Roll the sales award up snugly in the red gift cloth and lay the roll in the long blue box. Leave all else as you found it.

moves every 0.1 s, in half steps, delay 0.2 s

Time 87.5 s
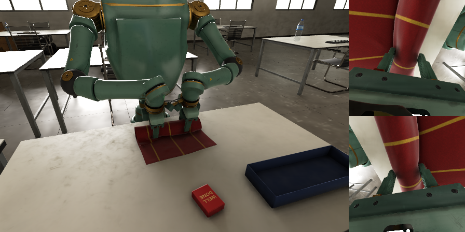C529 R480609414488593535529537412055e415556412 L511608424488593535472463588053e565557461

R501496496529500509500 L502502500531500507500
R499496496529500509500 L502502498531500507500
R499494496527500509500 L502500498529500509500
R500496498523500508500 L502498498523500508500
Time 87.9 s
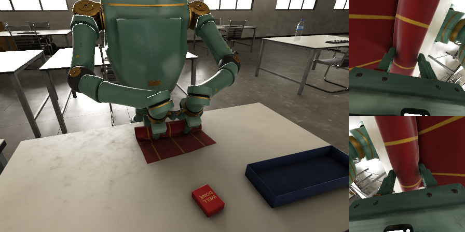C529 R480608413481581556525559423055e423553410 L511608424482581556475441577053e560553455

R500498500517500507500 L502498498517500505500
R500500500511500504505 L500498498514500502500
L500498500
R499504504502500500505
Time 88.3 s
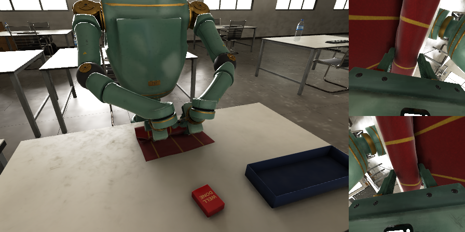C529 R480607412477569568521572434052e431550409 L512608423477570568479428566053e554551450

R499504504
R497506504498498500505 L500498500502500500500
R497506504
R497508506498500500505
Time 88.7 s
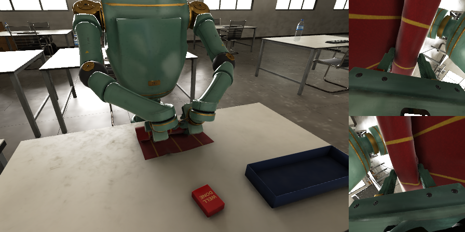C529 R481607412477567570521574436049e434549409 L512608423477569569479427565053e552550449

hold
hold
R497508506496498499505
hold
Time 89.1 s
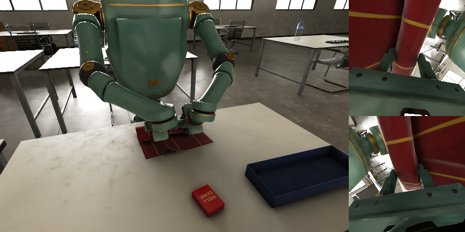C529 R481606412477567570520574436047e434549409 L512608423477568569480427565053e552550449

hold
R497510506498500500505
hold
hold
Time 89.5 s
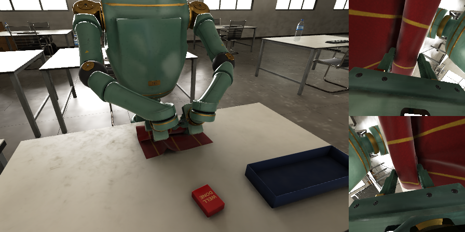C529 R481606412477568570521574436045e434548409 L512608423477568570480427565053e552550449

R495508505498498500518
R495506505496498499527
R500500502492500499500
R500496500488502498503 L500500502
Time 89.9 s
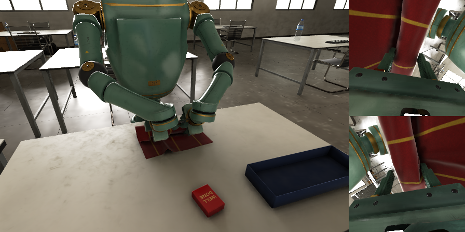C529 R480607412477568570521574436071e433549409 L512608423477568570479426565053e552550448

R500496500487500496500
R500498500487500496506e479512502
R502498500485500495500
R500498502479500492504
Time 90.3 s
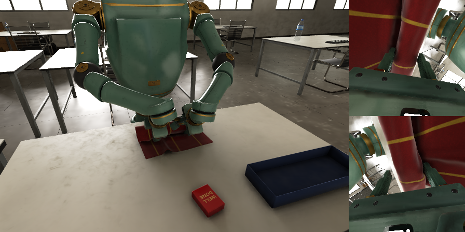C529 R480606412478574564523567429081e429549409 L512608423477568570479427565053e552550449

R500500502473500491500
R500502502469500491500
R499502504467500490500
R499504504467500490500
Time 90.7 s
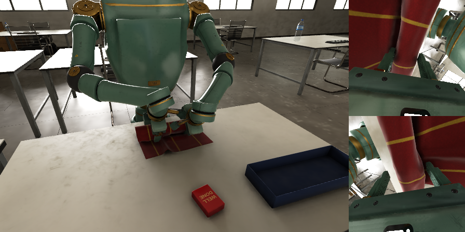C529 R481606412483585550526552419085e423552409 L512608423477568570479427565053e552550448

R497504504468500488500
R497504504468500488500
R497504504467500490500
R499504504467498490500e478522519
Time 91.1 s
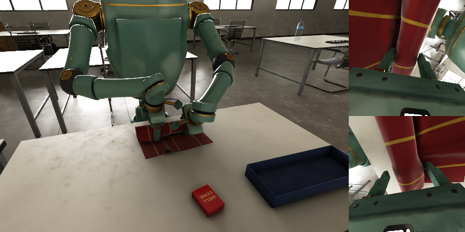C529 R480607413491596526529528409085e415555411 L512608423477568570479427565053e552550449

R500504502467500490500
R500504500467500490500
R500506500467500490500
R500506498469500491500
